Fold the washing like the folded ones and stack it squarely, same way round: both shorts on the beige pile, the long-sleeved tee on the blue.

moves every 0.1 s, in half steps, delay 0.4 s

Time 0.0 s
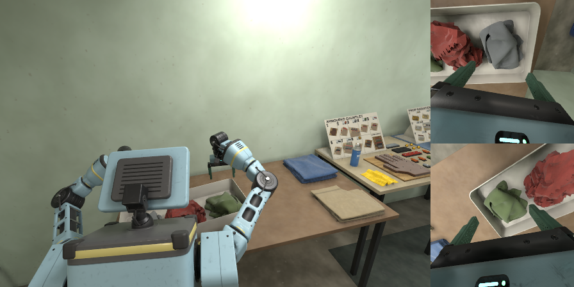C523 R495650490499600501400499498110e539629436 L382651475500600500400500498110e323632440

hold
R518500497500508500500e513494488
R547500494500522500500e529484471
R567500490500532500500e537478459
R571500489500536500500e536476455
R567498490500534500500
R568496492500534500500e530496467
R570500491500534500500
R570502491500534500500
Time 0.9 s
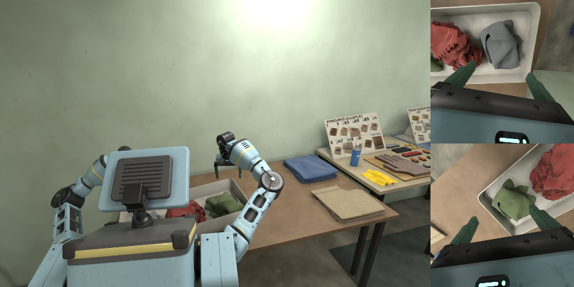C523 R507650488500600501402500519110e546625428 L382652475500600500400500498110e323632440

R570504491500534500500
R568502492500534500500
R570502491500534500500
R570500491499534498500
R572500491499534498500
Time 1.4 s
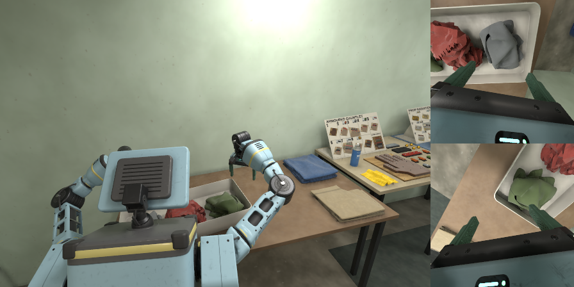C523 R526650485499600501413499548110e554626420 L382652475500600500400500498110e323631440

R570500491500534500500
R570500491500534500500
R571500493500534500500e510498481
R571500493502534499500
R570500491501534497500
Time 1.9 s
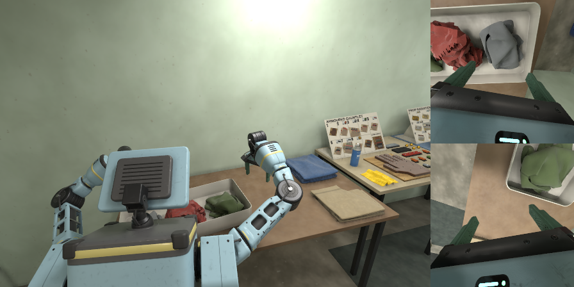C523 R545651483500600501432499574110e558629415 L382651475500600500400500498110e323631440

R551500492499524498500
R522500495
R504500499500502500500
R498500501
hold
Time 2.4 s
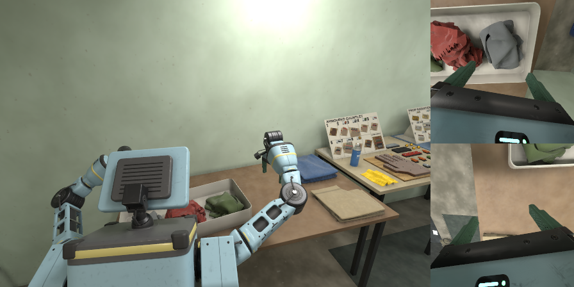C523 R562651481500600501457499590110e560629411 L382651475500600500400500498110e323632440

B500499500
B500497501
B501494502
B501490502
B501486503
B501483504
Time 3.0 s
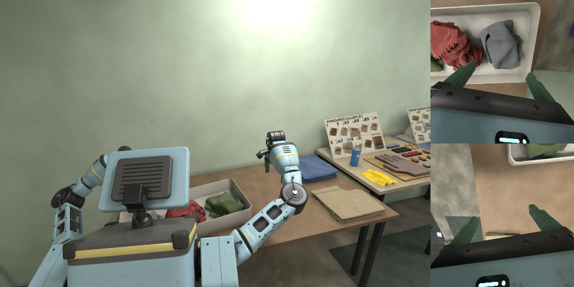C523 R563650481500600501457499590110e561629411 L383652475500600500400500498110e323631440

B502481504
B502478504
B502475505
B503473507
B503471507
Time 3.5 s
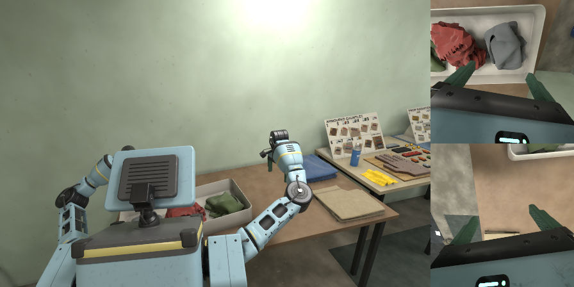C523 R569650483500600501456499590110e568629414 L389651476500600500400500497110e330632440

B503468507
B503466507
B503465508
B503464509
B504462509
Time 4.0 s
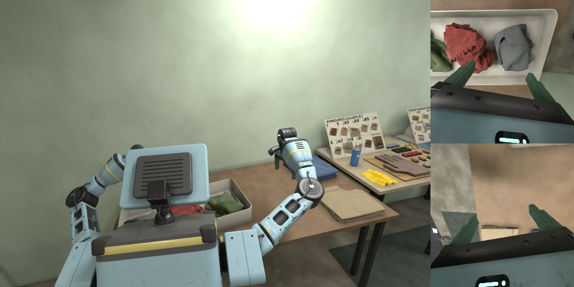C523 R581650488500600501454499589110e581629419 L401652477500600500400500494110e343632439

B504461509
B504460509
B504460509
B504460509
B503461509
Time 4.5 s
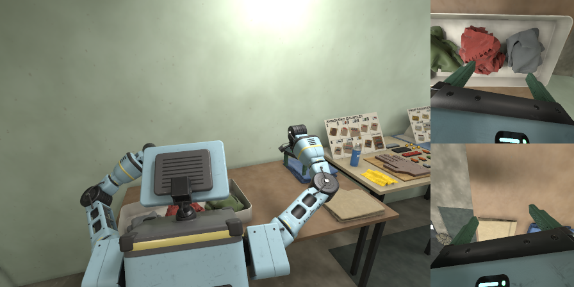C523 R596650496500600501451499587110e599629426 L417652478500600500400500491110e360632439

B503461509
B503462508
B504463508
B504464508
B503465508
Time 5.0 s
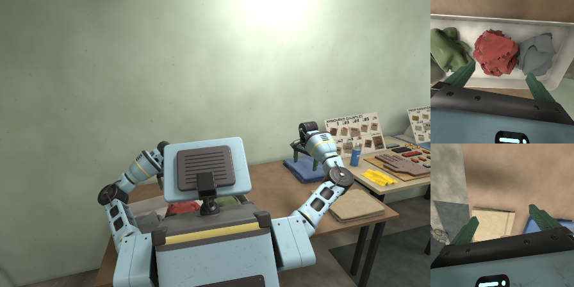C523 R613651504500600501448499586110e618629434 L434652480500600500401500488110e378632439

B503467508
B503469507
B503472506
B502474506
B502477506
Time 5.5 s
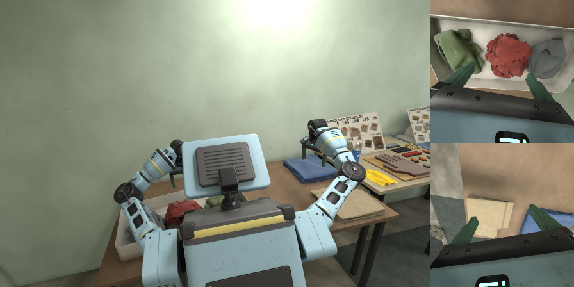C523 R627651512500600501446499584110e634629442 L449651483500600500401500485110e395632440

B502479505
B502482504
B501485503
B501489502
B501492502
